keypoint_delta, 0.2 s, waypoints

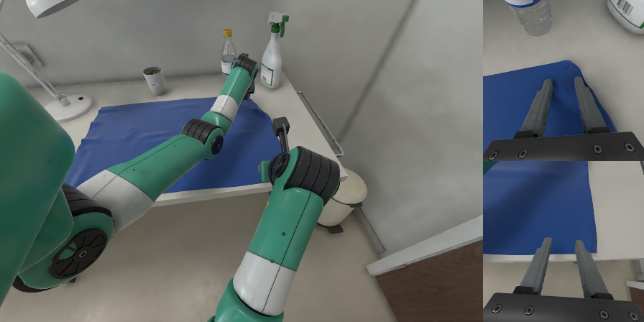R 73 384 297, -4 76 64, 100 1 5, 37. L -1 432 698, -4 76 65, 100 0 5, 34. Base. Head 80 50. Camera 559, 0 77 64, 100 0 0

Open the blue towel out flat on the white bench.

R536503507515491516515491506 L500504500492500499512500501 B500500500
